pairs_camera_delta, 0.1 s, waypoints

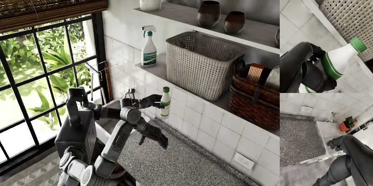R 62 247 1047, -1 82 58, 100 1 -1, 96, tips 15 -12 123, 21 106 124, 4 106 125, -13 107 122, -28 104 102. L 144 61 1243, 90 29 -33, -43 53 -73, 61, tips 15 -11 124, 20 -88 128, 4 -87 126, -13 -87 122, -27 -88 110. Camera 1412, 0 -82 -58

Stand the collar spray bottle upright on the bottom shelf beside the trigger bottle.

R: position x=-1 y=-1 z=+0 rotation rx=+0.0 ry=+0.1 rz=-0.1 | L: position x=-10 y=-48 z=-14 rotation rx=-0.1 ry=+1.1 rz=+1.8 grip=-15 thumb thumb_x=+2 thumb_y=-31 thumb_z=-6 index index_x=-1 index_y=+6 index_z=+0 middle middle_x=+1 middle_y=+21 middle_z=-4 ring ring_x=+1 ring_y=+5 ring_z=+0 little little_x=-1 little_y=-2 little_z=-1
